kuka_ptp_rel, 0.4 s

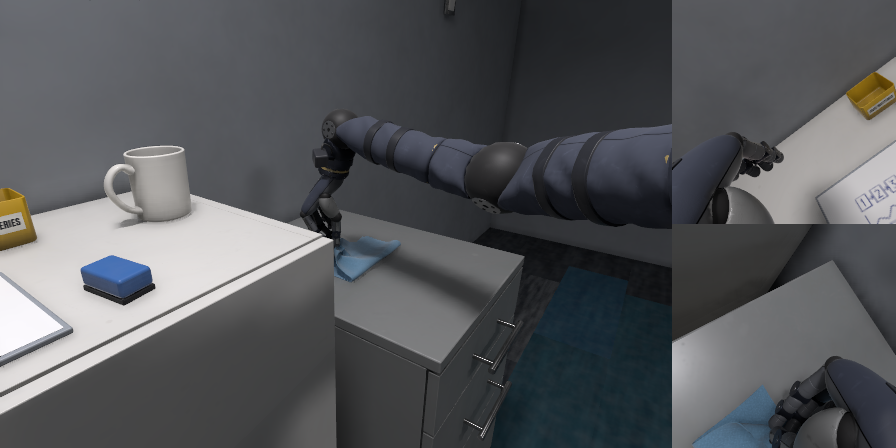R joints 68 36 -40 41 55 -88 -26, 644 -435 56, -39 -15 -91, 85 31 -42, 0, tips 15 44 122, 21 54 125, 4 54 125, -13 51 122, -28 52 110. L joints 117 42 -73 81 81 -99 38, 580 246 447, 0 0 -100, -100 0 0, 96, tips 15 12 123, 21 -106 124, 4 -106 125, -13 -107 122, -28 -104 102. Torso joints 431. Camera 180 142 388, 58 -73 -37, -79 -62 -1

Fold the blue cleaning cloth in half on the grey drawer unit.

R: PTP_REL {A1 0.97, A2 -1.55, A3 -0.49, A4 -1.65, A5 0.95, A6 -0.40, A7 -7.79}
